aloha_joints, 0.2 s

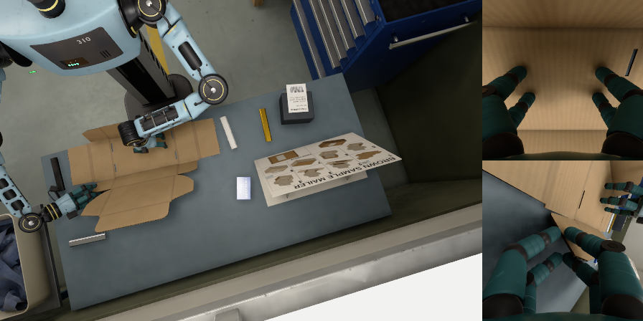R joints 55 44 -73 55 -51 85 63, 474 -212 33, -27 78 -56, -26 51 82, 3, tips 19 -9 131, 19 10 131, -19 7 131, -19 -7 131. L joints 64 28 -93 110 64 -85 -9, 350 40 17, -2 0 -100, 7 100 0, 79, tips 18 46 131, 19 -49 131, -19 -44 131, -19 48 131. Torso joints 705. Base. Camera 644 326 1110, -12 4 -99, 28 96 0
[1.115, 0.485, -1.620, 1.926, 1.116, -1.477, -0.164, 0.71, 0.018, 0.046, 0.131, 0.019, -0.049, 0.131, -0.019, -0.044, 0.131, -0.019, 0.048, 0.131, 0.956, 0.767, -1.279, 0.963, -0.891, 1.480, 1.103, 0.02, 0.019, -0.009, 0.131, 0.019, 0.010, 0.131, -0.019, 0.007, 0.131, -0.019, -0.007, 0.131, 0.705, 0.000, 0.000, 0.000]

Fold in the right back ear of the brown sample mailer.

[1.108, 0.479, -1.624, 1.904, 1.124, -1.473, -0.177, 0.68, 0.018, 0.046, 0.131, 0.019, -0.046, 0.131, -0.019, -0.048, 0.132, -0.019, 0.051, 0.131, 0.958, 0.733, -1.290, 0.928, -0.888, 1.479, 1.164, 0.00, 0.019, -0.003, 0.129, 0.019, 0.000, 0.128, -0.019, 0.000, 0.128, -0.019, 0.000, 0.128, 0.705, 0.000, 0.000, 0.000]
